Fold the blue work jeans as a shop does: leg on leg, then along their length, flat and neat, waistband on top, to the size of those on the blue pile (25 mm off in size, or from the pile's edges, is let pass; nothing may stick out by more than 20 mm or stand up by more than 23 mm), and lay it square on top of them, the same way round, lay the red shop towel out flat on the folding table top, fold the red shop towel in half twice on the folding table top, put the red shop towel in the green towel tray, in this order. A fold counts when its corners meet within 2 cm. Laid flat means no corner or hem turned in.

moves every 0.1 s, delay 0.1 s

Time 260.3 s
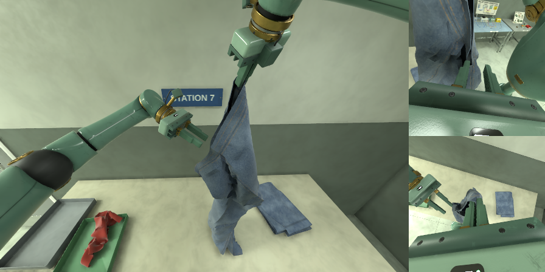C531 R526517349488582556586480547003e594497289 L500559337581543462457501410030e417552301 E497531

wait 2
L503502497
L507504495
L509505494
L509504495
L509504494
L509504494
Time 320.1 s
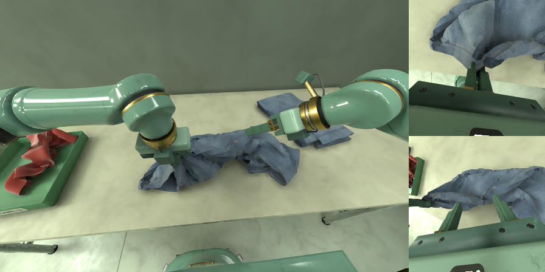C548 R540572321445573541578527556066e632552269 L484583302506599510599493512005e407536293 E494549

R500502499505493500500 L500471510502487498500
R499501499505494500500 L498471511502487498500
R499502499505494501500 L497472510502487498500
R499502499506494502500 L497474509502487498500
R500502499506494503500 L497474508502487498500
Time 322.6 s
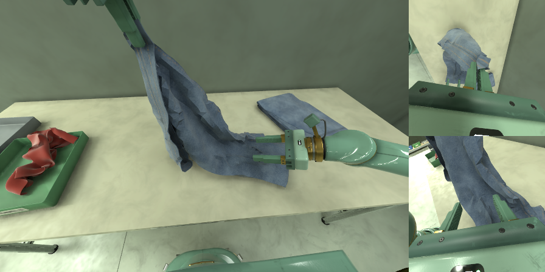C548 R543588316415543531535500594066e639543252 L475516325509591541516458589005e409503285 E494549

L499499499
hold
hold
hold
L499499498
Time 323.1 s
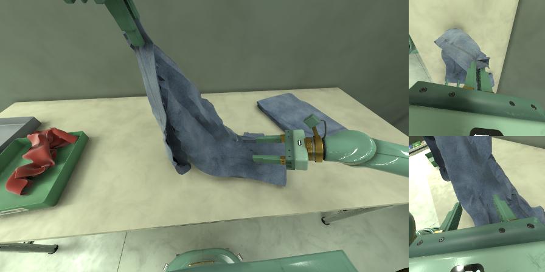C548 R543588316415543531535500594066e639543252 L475516325509591541516458589005e409503285 E494549

hold
hold
L500498499
hold
hold
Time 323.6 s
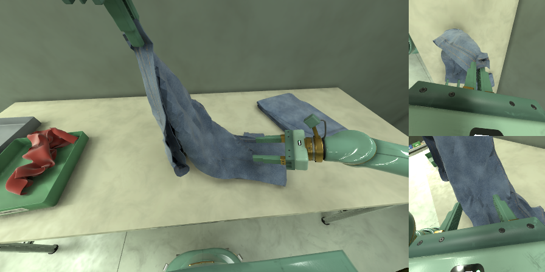C548 R543588316415543531535500594066e640543252 L474516324509591541516458589005e409503285 E494549

hold
R500499500 L499497499
R500497500e500499500 L499495498501500500500e499496498
R499493500e499497500 L499491498e499491496
R499489499e499494499 L500487498e499486494
R500485499e499491497 L500483498e500482493
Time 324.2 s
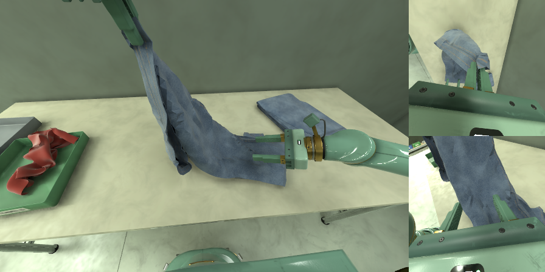C548 R543588317415543531535499594066e639544252 L474515325509591542516458589005e409502284 E494549

R500481499e499488497 L500480498e500479493
R500478499e499485497 L500477498e500476492
R500475499e499483496 L499475498e501474491
R500473499e500481496 L499471499e502472491
R500473499e500481497 L500472499e502473491
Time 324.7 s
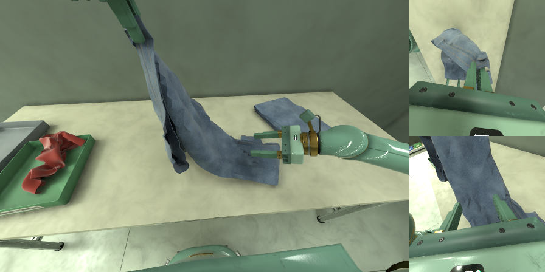C548 R543588322415543531535500594066e638547255 L474515329509591542516458589005e409500284 E494549

R500478499e499484497 L500476499e501477493
R500479499e499485497 L499478499e501478494
R500478500e499484498 L499477499e501477494
R500479500e499484498 L500478499e501478494
R500479499e499484498 L500478499e501478495
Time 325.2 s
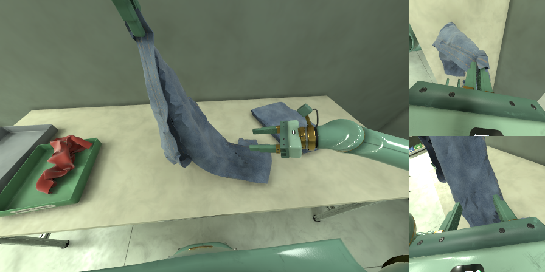C548 R542587326415543531535500594066e638549258 L473514333509591541516458589005e409499285 E494549

R500478499e499483498 L500477500e501477495
R500479500e499482498 L500477499e501477495
R500479499e499482498 L499477499e501477495
R500479499e499483498 L499478499e500478495
R500477500e499482498 L500476499e501477495
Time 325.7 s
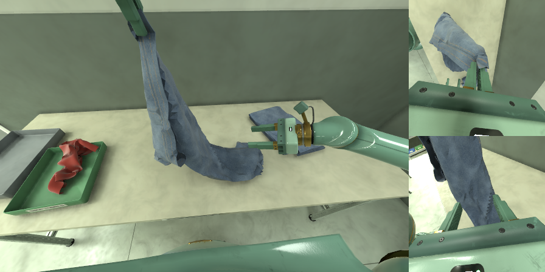C548 R542587329415543531535500594066e637551260 L473514336509591541516458589005e410499286 E494549

R500478500e499482499 L500476499e501477496
R500479499e499482499 L500478499e501478496
R500480499e499483499 L500479499e501479496
R500480499e499483499 L499478500e501479496
R500480499e499483499 L499478500e501479496
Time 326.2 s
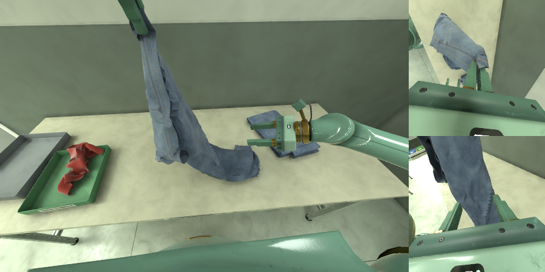C548 R542587331415543531535500594066e636553261 L473514338509591541516458589005e410498286 E494549

R500481499e499484499 L500480499e500480497
R500481500e499483499 L500480499e500480497
R500480500e499482500 L500478499e500478497
R499479499e499482499 L499478499e500478497
R499478499e499481499 L499477499e500477497
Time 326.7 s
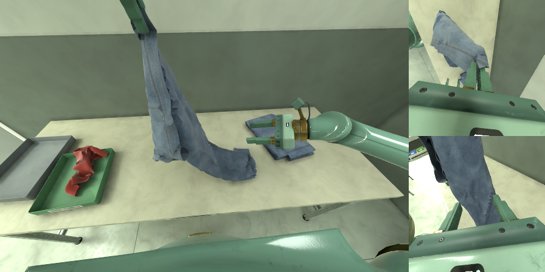C548 R542588333415543531535500594066e635554263 L473514341509591541516458589005e410498287 E494549

R500479499e499480499 L500477499e501477497
R500478500e499480499 L500476499e501477497
R500479499e499481499 L500477499e500478498
R500478499e499480499 L500477499e500477498
R500476500e500479500 L500475499e501475497
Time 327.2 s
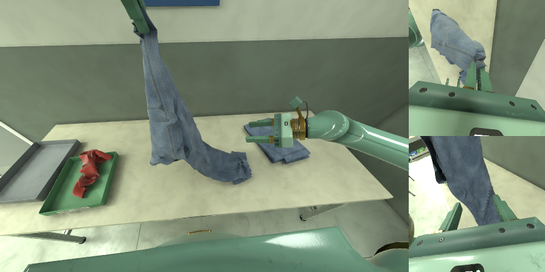C548 R541588334415543531535500594066e635556264 L472515342509591541516458589005e410498287 E494549

R500478500e500480500 L500477499e501477497
R500480499e500482499 L499479499e500479498
R500480499e499482499 L499479499e500479498
R500480499e499481499 L500478499e500478498
R500480499e499481500 L500478499e500478499
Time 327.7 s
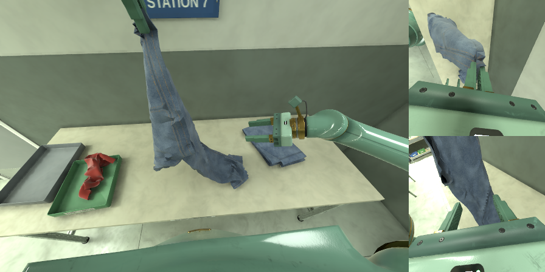C548 R541588335415543531535500594066e634556264 L472515343509591541516458589005e411497287 E494549

R500481499e499481500 L500480499e499479499
R500484499e499482500 L500482499e498480499
R500488499e499487500 L499486499e499484499
R500491500e499492500 L499489499e499489499
R500494500 L500493499
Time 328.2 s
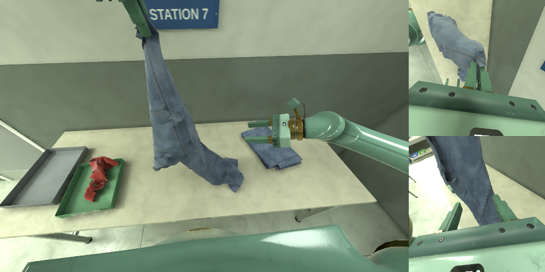C548 R541590336415543531535500594066e634559264 L472517344509591541516458589005e410499287 E494549

R500497499
hold
hold
hold
hold
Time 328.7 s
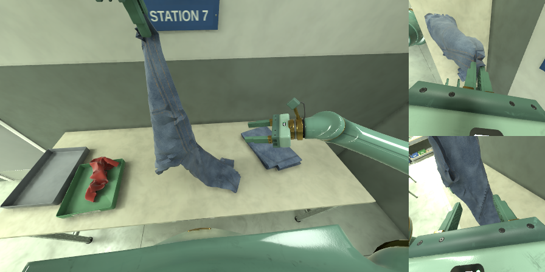C548 R541590336415543531535500594066e634559264 L472517344509591541516458589005e410499287 E494549

hold
E506487
E516467
E524452
E522456
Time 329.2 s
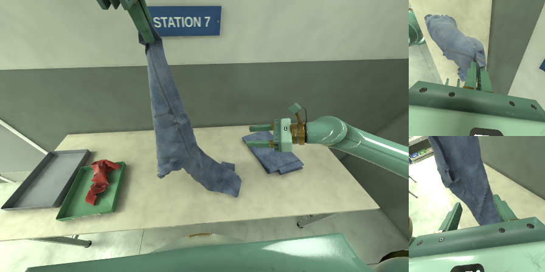C544 R545591334416543534538500593066e635560259 L476518344510591541519458589005e412500289 E496544

hold
hold
hold
hold
hold
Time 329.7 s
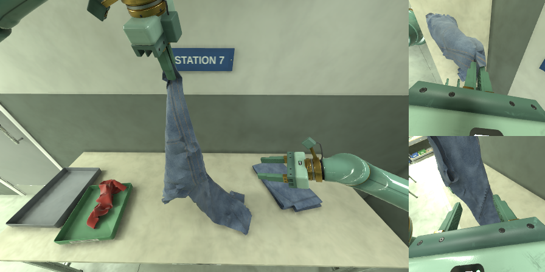C536 R551594329419543539543500590066e637563249 L483520344513591540525458587005e416503294 E500537

hold
hold
hold
hold
hold
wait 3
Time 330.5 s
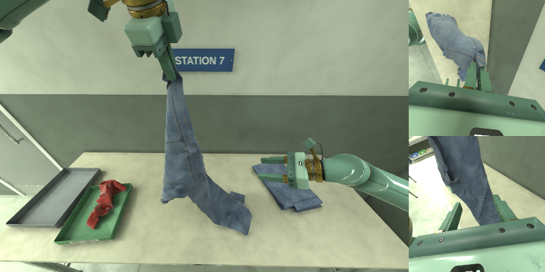C536 R551594329419543539543500590066e637563249 L483520344513591540525458587005e416503294 E500537

hold
hold
hold
hold
hold
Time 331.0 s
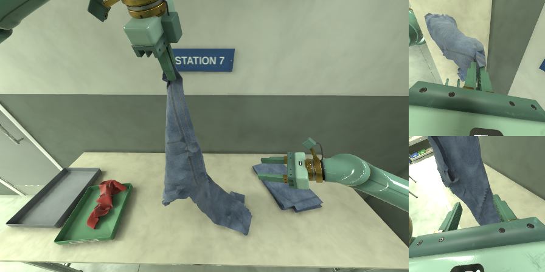C536 R551594329419543539543500590066e637563249 L483520344513591540525458587005e416503294 E500537

hold
hold
hold
hold
hold
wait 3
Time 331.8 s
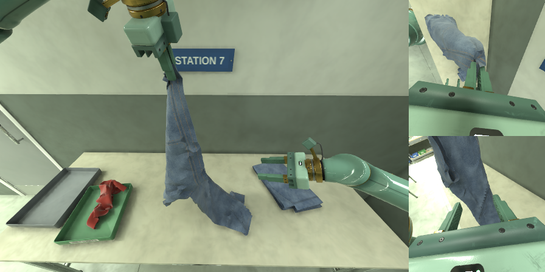C536 R551594329419543539543500590066e637563249 L483520344513591540525458587005e416503294 E500537

hold
hold
hold
hold
hold
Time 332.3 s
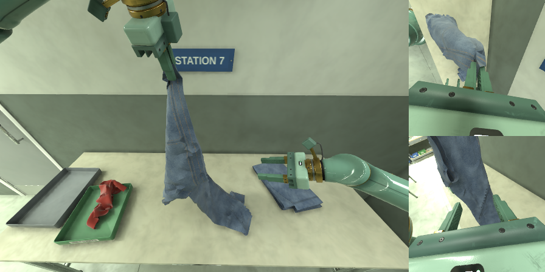C536 R551594329419543539543500590066e637563249 L483520344513591540525458587005e416503294 E500537

hold
hold
hold
hold
R488500500500494502500
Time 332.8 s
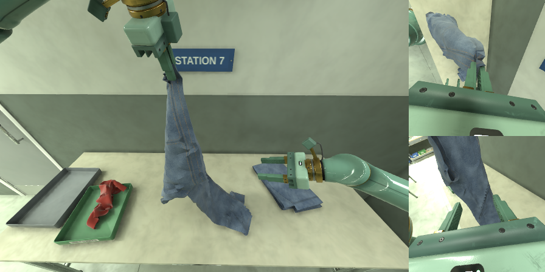C536 R551594329419543539543500590066e637563249 L483520344513591540525458587005e416503294 E500537

R475502501500488503500
R470503501501486502500
R470503501501486502500
R470503500500486502500
R471503500501486502500
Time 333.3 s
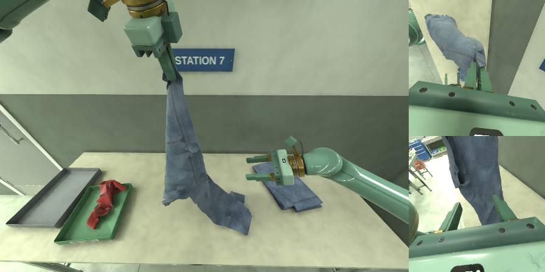C536 R537595330410539519521501598066e628575261 L483520344513591540525458587005e416503293 E500537

R471503500501486502500
R471503501501486503500
R472503501500486503500
R475503499500487502500
R484501498501492501500
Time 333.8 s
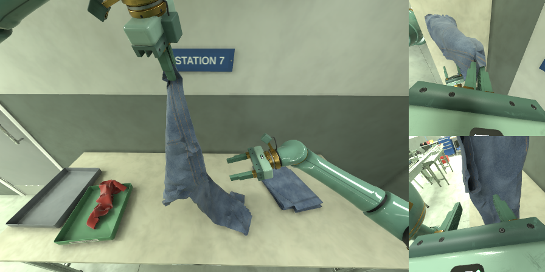C536 R522597331406534495495500600066e615582275 L483520344513591540525458587005e416503293 E500537

hold
R500499499500500500500
hold
hold
hold
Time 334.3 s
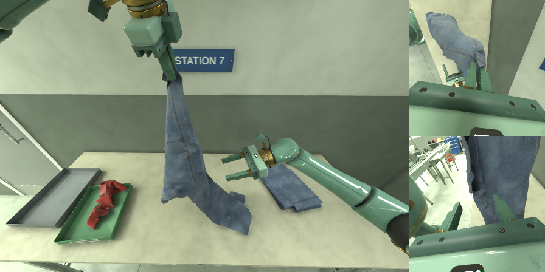C536 R520597331406534493492500600066e614582276 L483520344513591540525458587005e416503294 E500537

hold
hold
hold
hold
R500500499
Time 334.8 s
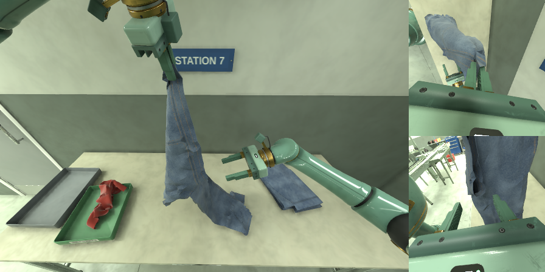C536 R520597331406534493492500600066e614582276 L483520344513591540525458587005e416503294 E500537

hold
hold
hold
hold
hold
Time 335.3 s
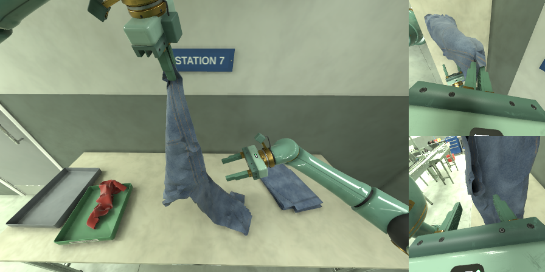C536 R520597331406534493492500600066e614582276 L483520344513591540525458587005e416503294 E500537

hold
hold
hold
hold
hold
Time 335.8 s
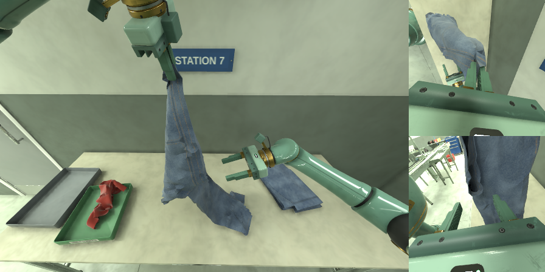C536 R520597331406534493492500600066e614582276 L483520344513591540525458587005e416503294 E500537

hold
hold
hold
hold
hold
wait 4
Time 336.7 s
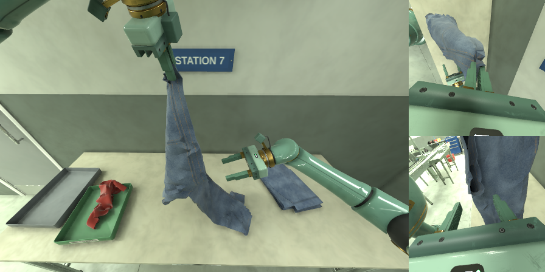C536 R520597331406534493492500600066e614582276 L483520344513591540525458587005e416503294 E500537

hold
hold
hold
hold
hold
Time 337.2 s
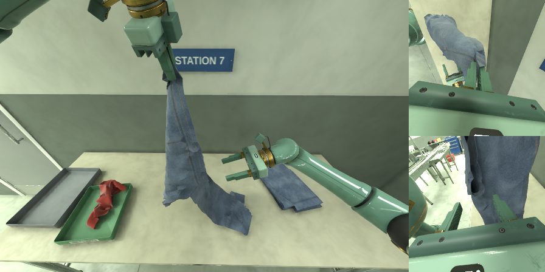C536 R520597331406534493492500600066e614582276 L483520344513591540525458587005e416503294 E500537

hold
hold
hold
hold
hold
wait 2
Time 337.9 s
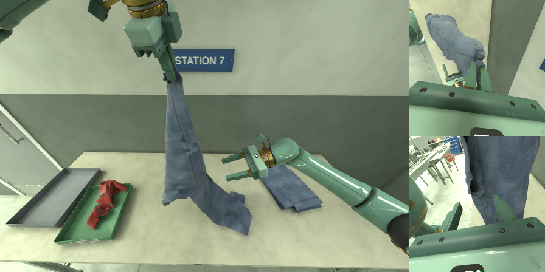C536 R520597331406534493492500600066e614582276 L483520344513591540525458587005e416503294 E500537

hold
hold
hold
hold
hold
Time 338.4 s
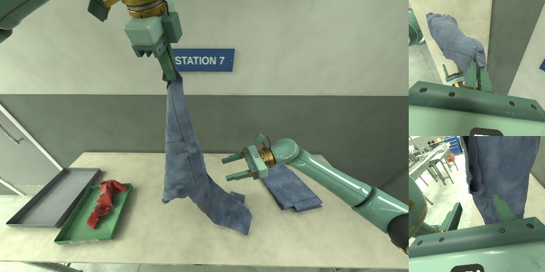C536 R520597331406534493492500600066e614582276 L483520344513591540525458587005e416503294 E500537

hold
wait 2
R490503498
R480507497
R477509496
R478509496
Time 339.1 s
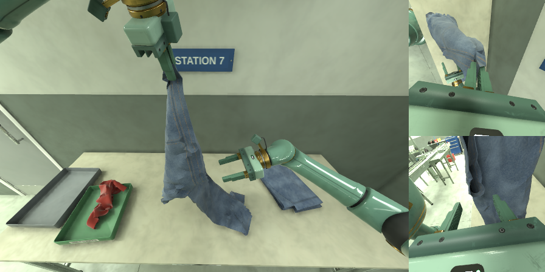C536 R515599330406534493492500600066e610584278 L483520344513591540525458587005e416503294 E500537

R478509497
R478508498500500499500
R478508498
R478509498
R478509497
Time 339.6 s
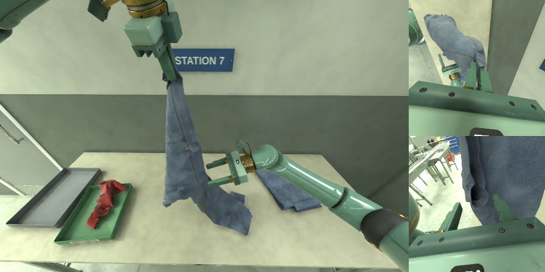C536 R503604329406534492492500600066e603588281 L483520344513591540525458587005e416503294 E500537

R480508497
R488504498
hold
hold
R500500499
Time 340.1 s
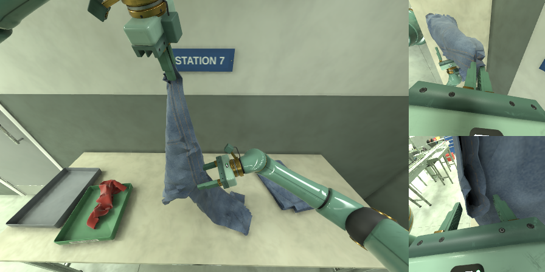C536 R497607328406535493492500600066e599590282 L483520344513591540525458587005e416503294 E500537

hold
hold
R500499499
hold
hold
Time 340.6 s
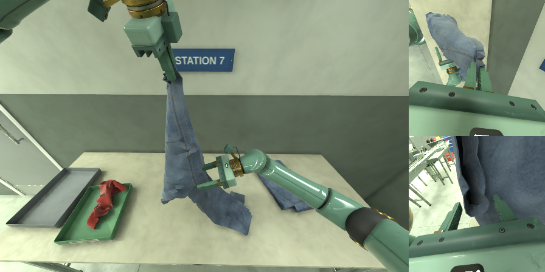C536 R496607328406535493492500600066e599590282 L483520344513591540525458587005e416503294 E500537

hold
hold
R500499499500500500484
hold
hold
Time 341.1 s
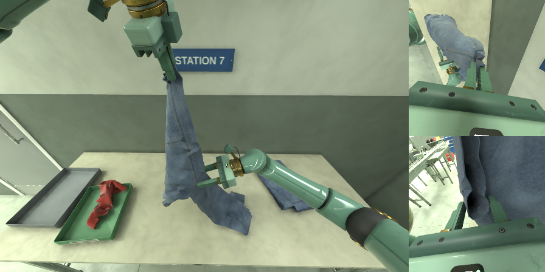C536 R496607328406535493492500600050e599590282 L483520344513591540525458587005e416503294 E500537

hold
hold
hold
hold
hold
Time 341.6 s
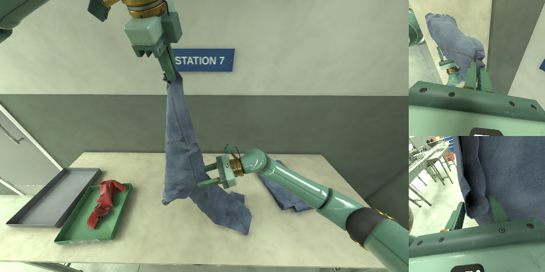C536 R496607328406535493492500600050e599590282 L483520344513591540525458587005e416503294 E500537

hold
hold
R500500499500500500483
hold
hold
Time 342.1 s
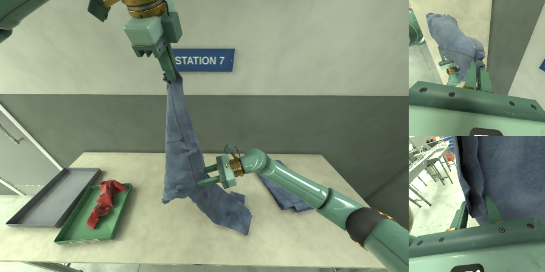C536 R497607328406535493492500600033e599590282 L483520344513591540525458587005e416503294 E500537

hold
R500499499500500500490
R500499499500500500490
R500499500500500500497
hold
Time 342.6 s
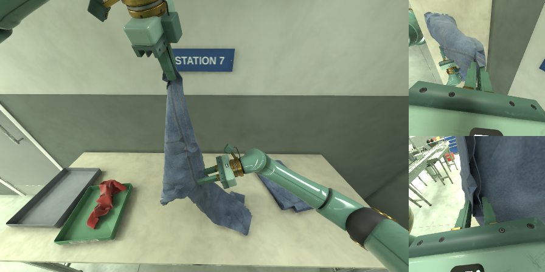C536 R497607328406535493492500600020e599590282 L483520344513591540525458587005e416503294 E500537

hold
R500500499500500500490
hold
R500500499500500500497
hold
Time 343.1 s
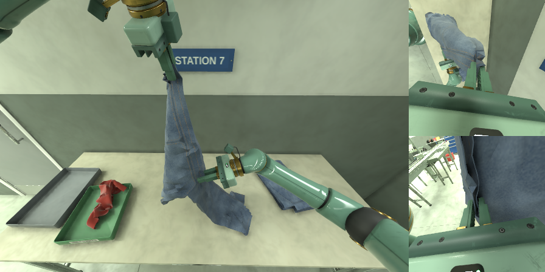C536 R497607328406534493492500600006e599590282 L483520344513591540525458587005e416503294 E500537

hold
hold
hold
hold
hold
hold
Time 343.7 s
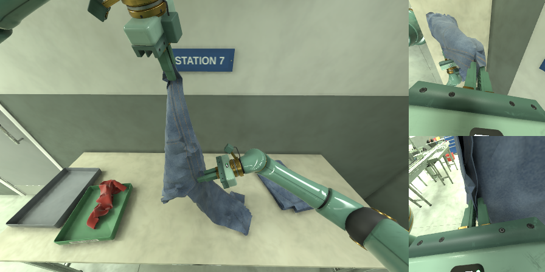C536 R497607328406534493492500600006e599590282 L483520344513591540525458587005e416503294 E500537

hold
hold
hold
hold
hold
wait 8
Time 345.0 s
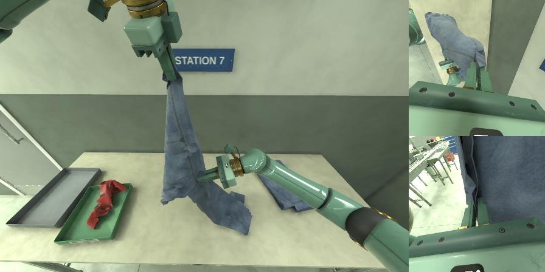C536 R497607328406534493492500600006e599590282 L483520344513591540525458587005e416503294 E500537

hold
hold
hold
hold
hold
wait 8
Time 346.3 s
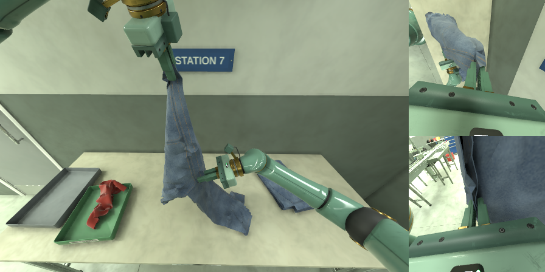C536 R497607328406534493492500600006e599590282 L483520344513591540525458587005e416503294 E500537

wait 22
R503495499502501499500 L498495499
R506492499503502497500 L496492499501499500500
R508490500503502496500 L496490498502499500500
R508489500502502496500 L496489499502499500500
R508488501503502496500 L496488500502499499500
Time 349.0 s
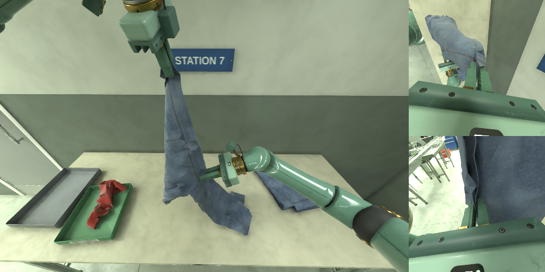C536 R499603329408539497495497600006e603586283 L482517344512590542524456587005e415501292 E500537

R509488501503502495500 L495488500503499499500
R511487501503503495500 L495489499503499500500
R512486500504503495500 L494488499503498500500
R512484499505503495500 L494488499
R511482500505503494500 L493488499503499500500
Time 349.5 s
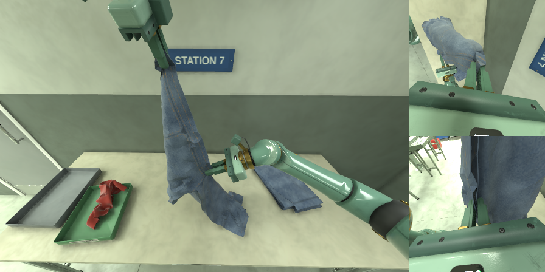C536 R505596329412547504499490599006e609580283 L479512344512588546521453586005e414499290 E500537

R512482501504503494500 L492488499503498500500
R513482501504503493500 L491486499503498500500
R514480501504503493500 L491485499503498500500
R516479501505504493500 L492485499503499500500
R516477501505504493500 L492486498503499500500
